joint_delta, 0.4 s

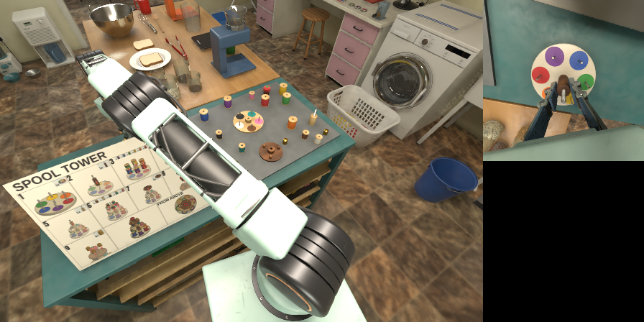R joints -34 70 -20 40 20 72 161, 638 322 82, 0 0 -100, -65 76 1, 27. Torso joints 431. Base. Head -18 54. Camera -12 113 697, 56 -18 -81, -30 -95 0

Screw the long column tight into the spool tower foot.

R470510407503591511616488 T497 B500500500
